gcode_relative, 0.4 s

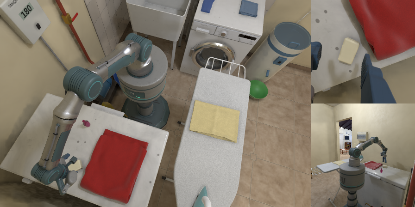R 726 -123 113, -1 1 -100, 66 75 0, 85. Camera 620 270 1092, -38 -10 -92, -31 95 2

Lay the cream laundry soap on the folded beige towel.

G91 G1 X4.4 Y-3.7 Z-0.7 A0.2 B0.1 C-1.5 S84.5
